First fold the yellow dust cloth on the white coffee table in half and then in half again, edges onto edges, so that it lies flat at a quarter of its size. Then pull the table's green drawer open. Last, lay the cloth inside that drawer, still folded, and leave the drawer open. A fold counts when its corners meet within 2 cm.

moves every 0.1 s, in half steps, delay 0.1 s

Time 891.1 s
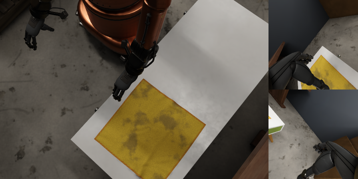C574 R405737367500600499434500425081t513490603i518589604m503590605r489590602e435626425 L483749323500600500566500575081t513510603i518411604m503411605r489410602e514633367

hold
R500504500 L500504500
R500512500e500512500 L500512500e500512500
R500516500e502518501 L500516500e499518502
R500510500 L499510502e501512503
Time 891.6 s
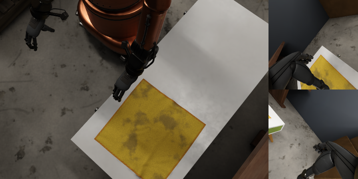C574 R405740367500600500434500425081t513490603i518589604m503590605r489590602e435628425 L483752323500600500566500575081t513510603i518411604m503411605r489410602e514634367

Le502502501
hold
L500500500
hold
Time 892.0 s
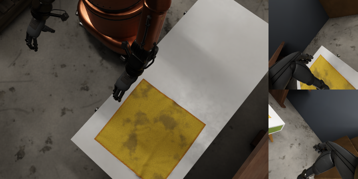C574 R405740367500600499434500425081t513490603i518589604m503590605r489590602e435629425 L483752323500600500566500575081t513510603i518411604m503411605r489410602e514636367

hold
Lm500502500
Li498500500m500517498r500511501
Li496500500m500540486r500539494
Li496500500m501547466r501551474
Li497500500m502532462r502540458
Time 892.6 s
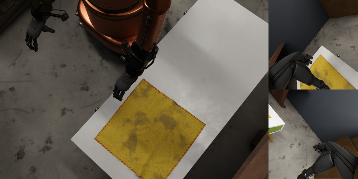C574 R405740367500600499434500425081t513490603i518589604m503590605r489590602e435629425 L483752323500600500566500575076t513510603i516411604m503431602r489426603e514636367

Lm501512473r502518462
hold
Lm500501496
Lt500498501i500502501r500500497
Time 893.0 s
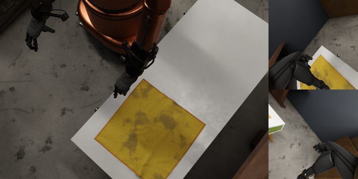C574 R405740367500600499434500425081t513490603i518589604m503590605r489590602e435629425 L483752323500600500566500575061t513511603i513411604m505463564r492467558e514636367

L518516498503498499500t500488501i500511501
L540538495506498496500
L560556492509496493500t500488500i500512500
L571566491510494491500t500489500i500512500
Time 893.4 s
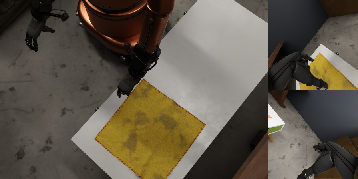C574 R405740367500600499434500425081t513490603i518589604m503590605r489590602e435629425 L488758322502600504565496576044t513499605i513422605m505464562r492467556e519642365

L575572491512496491500i500507500
L578574489512496491500t500493500i500507500e544574496
L583574487510494491500t500497500e500566487
L576574489510494489500t500498500e471568479
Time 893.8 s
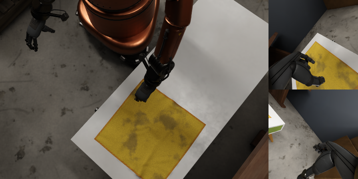C574 R405740367500600499434500425081t513490603i518589604m503590605r489590602e435629425 L506774320508599512561485578029t513490605i513433605m505464562r492467555e526657364

L576572489512494489500t500498500i500504500e464568483
L572568489512496491500t501489498i501512498m500500498r500499498
L562558492509496493500t500499500i500501500m501500500r500499500
L547546493506496494500i499496500m500500501r500500501
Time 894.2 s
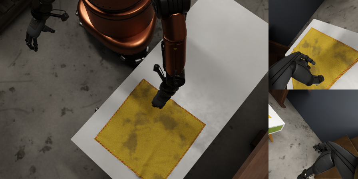C574 R405740367500600499434500425081t513490603i518589604m503590605r489590602e435629425 L522790319515596522557474578018t513483604i513441604m505464561r492466554e519674361

L529526495
L511510498501498498500
hold
hold
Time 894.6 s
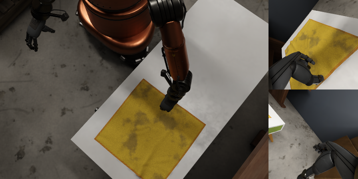C574 R405740367500600499434500425081t513490603i518589604m503590605r489590602e435629425 L528795318517596524555471578025t513487605i512435605m505464563r492466556e518679361

L497514501
L497528501
L500530500
L500524500
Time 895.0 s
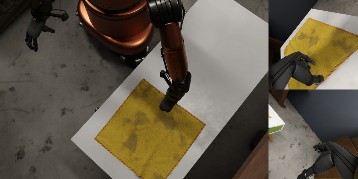C574 R405740367500600499434500425081t513490603i518589604m503590605r489590602e435629425 L527798318517596524555470578025t513487605i512435605m505464563r492466556e518683362

L499518502
L502512501
L502508501
hold
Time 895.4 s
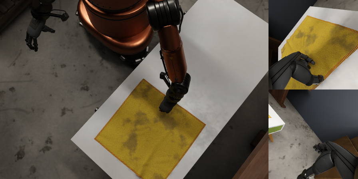C574 R405740367500600499434500425081t513490603i518589604m503590605r489590602e435629425 L527802318517596524555471578025t513487605i512435605m505464563r492466556e517687363

hold
L511502517i500498501
L523502536
L534504553
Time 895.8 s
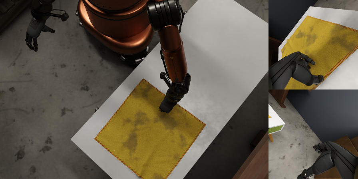C574 R405740367500600499434500425081t513490603i518589604m503590605r489590602e435629425 L529802320517596524555471578026t513487605i512434605m505464563r492466556e520686363

L544506567
L548506574e567480521
L550506579e574480530
L550506579e567486532
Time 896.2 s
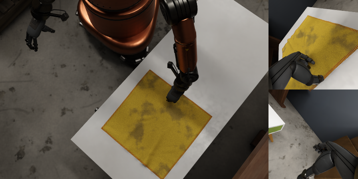C574 R405740367500600499434500425081t513490603i518589604m503590605r489590602e435629425 L536802331516596523555472579026t513487605i512433605m505464563r492466556e530681366

L552506580e564492535
L550506581i501501500e561492538
L552506582e557492542
L550506579i501501500e551494541
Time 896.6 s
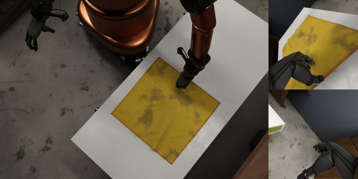C574 R405740367500600499434500425081t513490603i518589604m503590605r489590602e435629425 L547802347516596523555472579026t513487605i512433605m505464563r492466556e545678374

L550506579e547496542
L548506579e541498540
L548506579i500501501e537502539
L550506579503500497500e537504541
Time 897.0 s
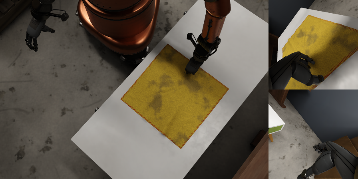C574 R405740367500600499434500425081t513490603i518589604m503590605r489590602e435629425 L558802363516596523555472579026t513487605i513434605m505464563r492466556e556676383

L550506579
L549508577i500501500
L546508574
L537508562
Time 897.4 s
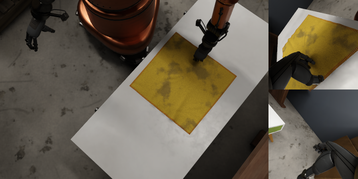C574 R405740367500600499434500425081t513490603i518589604m503590605r489590602e435629425 L568802378517596523555472579026t513487605i513434606m505464563r492466556e563676392

L528506546
L516506527
hold
L502506507
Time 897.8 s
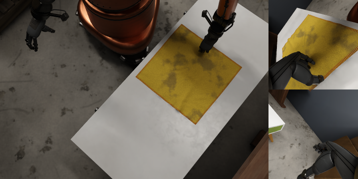C574 R405740367500600499434500425081t513490603i518589604m503590605r489590602e435629425 L574802387517596523555472579025t513487605i513435605m505464563r492466556e566677396

hold
L502502505
L510478497
L515452488502498501500i500499500
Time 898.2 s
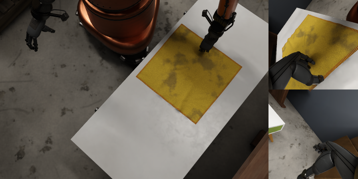C574 R405740367500600499434500425081t513490603i518589604m503590605r489590602e435629425 L575802388517596524555471579025t513487605i513435606m505464563r492466556e566676396

L515456486498484499500
L514478490497470497500e514478520
L514492490495464496500
L515492488495462496500
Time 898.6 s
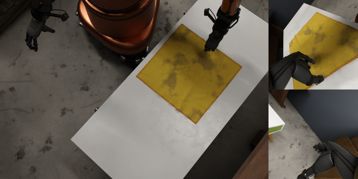C574 R405740367500600499434500425081t513490603i518589604m503590605r489590602e435629425 L578794385514596524538472588026t513487605i513434606m505464563r492466556e568669398

L517494489494462498500
L519496488494464498500
L520498486495464496500
L521500484495462496500
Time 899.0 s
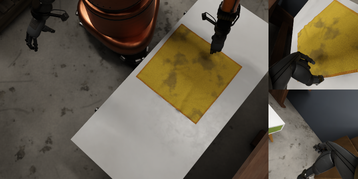C574 R405740367500600499434500425081t513490603i518589604m503590605r489590602e435629425 L582794382509597524511475596026t513487605i513434606m505464563r492466556e569668401

L521500484492462497500
L521500484492464497500
L520500486495464496500
L518502485495462496500
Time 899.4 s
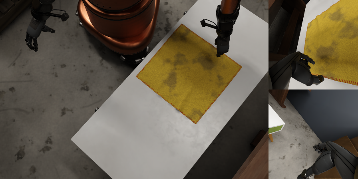C574 R405740367500600499434500425081t513490603i518589604m503590605r489590602e435629425 L587794378504597522482479596026t513487605i513434606m505464563r492466556e568669399

L520502486495462496500
L520500486495464496500
L520500486495464496500
L518500485494462498500
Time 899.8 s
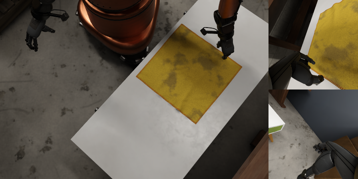C574 R405740367500600499434500425081t513490603i518589604m503590605r489590602e435629425 L591794375501598519455483588026t513487605i513434606m505464563r492466556e566670394

L520500486494462498500
L520500486495462496500
L518500485495464496500
L518500485495462496500
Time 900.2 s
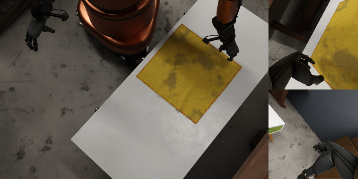C574 R405740367500600499434500425081t513490603i518589604m503590605r489590602e435629425 L595794371498599515432488572026t513487605i513434606m505464563r492466556e562672390

L520500486495462496500
L518500485495462496500
L518500485495464496500
L518500485495464496500
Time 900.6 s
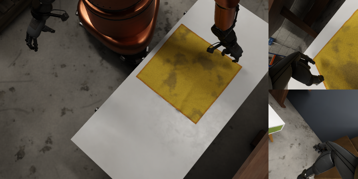C574 R405740367500600499434500425081t513490603i518589604m503590605r489590602e435629425 L599795369496599511415491552026t513487605i513434606m505464563r492466556e558673385

L518502485495464496500
L517502487495462496500
L517500487495462496500
L517500487494462498500
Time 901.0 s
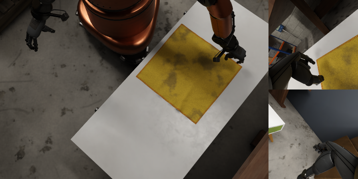C574 R405740367500600499434500425081t513490603i518589604m503590605r489590602e435629425 L603795365497600505403496523026t513487605i513434606m505464563r492466556e549679377

L517500487494464498500
L517500487495466496500
L513500488497472497500
L508500488497478497500
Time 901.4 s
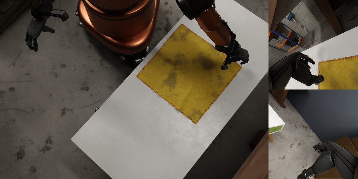C574 R405740367500600499434500425081t513490603i518589604m503590605r489590602e435629425 L607795362498600501400498500026t513487605i513434606m505464563r492466556e541685372

L505500493
hold
hold
hold
hold
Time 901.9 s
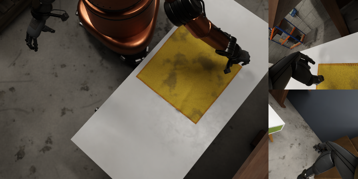C574 R405740367500600499434500425081t513490603i518589604m503590605r489590602e435629425 L608795361499600500400499493026t513487605i513434606m505464563r492466556e533691370

L500516500500498500500
L500532500500496500500
L498536499
L498528499
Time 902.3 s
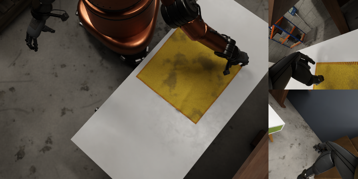C574 R405740367500600499434500425081t513490603i518589604m503590605r489590602e435629425 L608801361499600500400499491026t513487605i513434606m505464563r492466556e531699372

L498522499
L500516500
L500508500
hold
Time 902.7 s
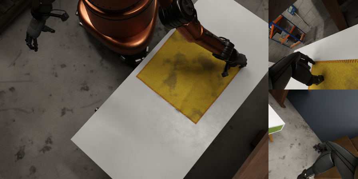C574 R405740367500600499434500425081t513490603i518589604m503590605r489590602e435629425 L608804361499600500400499491026t513487605i513435605m505464563r492466556e530704373

hold
L496506501499500502500t500495500i500505500
L493506502
L491508501t500495500
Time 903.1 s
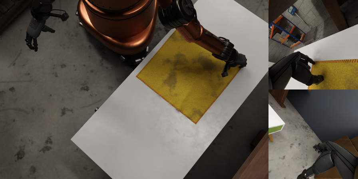C574 R405740367500600499434500425081t513490603i518589604m503590605r489590602e435629425 L607804361499600500400499491022t513485605i512435605m505464563r492466556e530704373

L489508500t500495500i500506500
L489508500t500495500
L489508500t500495500i500506500
L489508500t500495500i501507500
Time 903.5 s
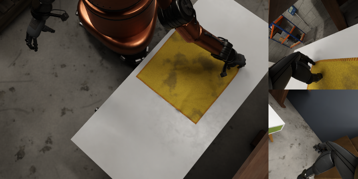C574 R405740367500600499434500425081t513490603i518589604m503590605r489590602e435629425 L606804361499600500400499491017t512480605i512437606m505464563r492466556e529703373

L489508502t500495500i501507500
L489508502t501495500i501508500
L489508500t500495500i500508500
L489508500t500495499i501508499
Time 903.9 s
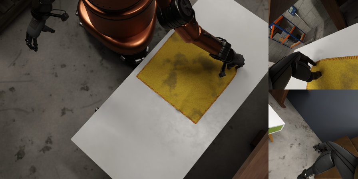C574 R405740367500600499434500425081t513490603i518589604m503590605r489590602e435629425 L605804361500600500400500492009t513475605i512441606m505464563r492466556e528702372

L487508502t500495500i501510499
L487508502t500495500i501509499
L489508500
Lt500495500i501506500
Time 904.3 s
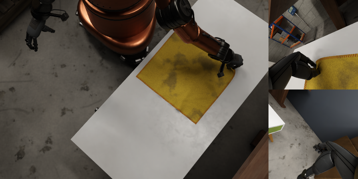C574 R405740367500600499434500425081t513490603i518589604m503590605r489590602e435629425 L603804361499600500400499491000t513469605i513450606m505464563r492466556e527702371

Lt500495500i501505500
Lt500495500i501506499
Lt500494499i501503499
Lt500493498i501507498
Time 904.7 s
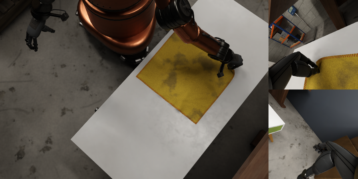C574 R405740367500600499434500425081t513490603i518589604m503590605r489590602e435629425 L603804360499600500400499491000t512465605i513453606m505464562r492466555e527702371

Lt501486494i502516494m500500498r500500498
Lt502479490i504523490m500500497
Lt503477489i505525488r500500497
L495508502m500500497
Lr500500498
L495506502m501500497r500500498
L489494502r500500498
L482480502500500500500m500500497r500500498
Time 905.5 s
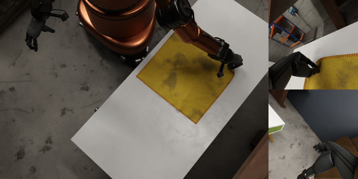C574 R405740367500600499434500425081t513490603i518589604m503590605r489590602e435629425 L603804360499600500400499491000t513465605i513454606m505464558r492466552e527701371

L470464502499502497500r500500498
L457460502499506496500m500500498r500500498
L445460500500510494500m500499498r500499498
L439464499501514492500
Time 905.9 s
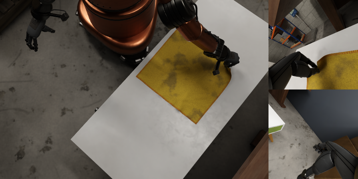C574 R405740367500600499434500425081t513490603i518589604m503590605r489590602e435629425 L595797361501600499400501495000t513465605i513454606m505463555r492466549e528684365

L437466497501514492500r500499499
L439468498501512492500m500499499r500499499
L448470498501510492500
L458476500500508494500r500499499
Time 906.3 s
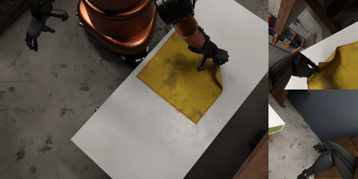C574 R405740367500600499434500425081t513490603i518589604m503590605r489590602e435629425 L581789360508600499400508505000t513465605i513454606m505462553r492465547e522675362

L477486500501506498500
hold
hold
hold
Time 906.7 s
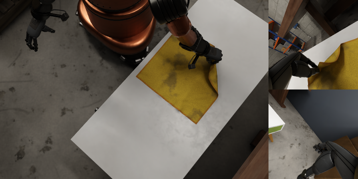C574 R405740367500600499434500425081t513490603i518589604m503590605r489590602e435629425 L577787360510600499401510508000t513465605i513454606m505462553r492464547e520673361

hold
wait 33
L477506505499512497500
L452512509499526496500
L437514510499532496500
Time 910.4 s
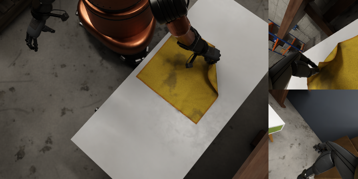C574 R405740367500600499434500425081t513490603i518589604m503590605r489590602e435629425 L574788361511599498402511515000t513465605i513454606m505462553r492464547e520673361

L433516510499536496500
L434516513499538496500
L434514519497536497500
L438512527497536497500
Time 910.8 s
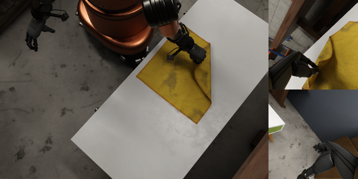C574 R405740367500600499434500425081t513490603i518589604m503590605r489590602e435629425 L558791364513599493411515543000t513465605i513454606m505462553r492464547e513678360

L439512534497536497500
L445510542495534496500
L447508549495532496500
L448508550497532497500
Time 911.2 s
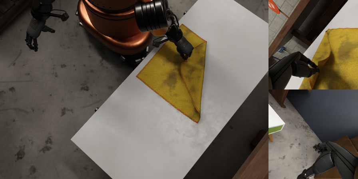C574 R405740367500600499434500425081t513490603i518589604m503590605r489590602e435629425 L545793373513598487426518565000t513465605i513454606m505462553r492464547e507689361

L450508550497532497500
L450508550495532496500
L450506550495530496500
L452506551495530496500
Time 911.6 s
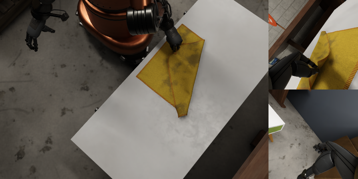C574 R405740367500600499434500425081t513490603i518589604m503590605r489590602e435629425 L535795382512598482442522578000t513465605i513454606m505462553r492464547e502698364

L456506552497532497500
L464504547499534497500
L476502538498536499500
L486500533498538499500
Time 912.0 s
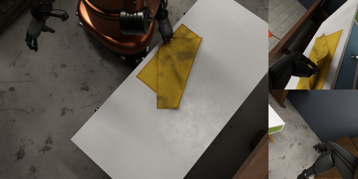C574 R405740367500600499434500425081t513490603i518589604m503590605r489590602e435629425 L526796393508597477467525591000t513465605i513454606m505462553r492464547e494714372

L498500531500536500500
L521504535502524501500e519538530
L544508537502514501500e557530524
L558510533502508501500e580520520
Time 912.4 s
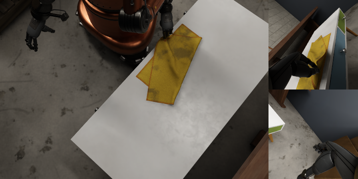C574 R405740367500600499434500425081t513490603i518589604m503590605r489590602e435629425 L528796400504597476484524596000t513465605i513454606m505462553r492464547e494721377

L565512527502506501500e585512517
L565510525502506501500e587504518
L563508525503506499500e582498521
L555508519503506499500e570494518
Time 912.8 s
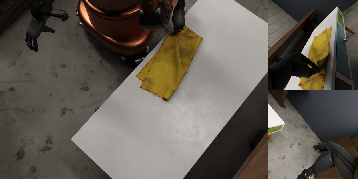C574 R405740367500600499434500425081t513490603i518589604m503590605r489590602e435629425 L544799407502597477490523597000t513465605i513454606m505462553r492464547e517724383

L540506514502504501500e554494515
L521502507e529496508
L508500503
hold
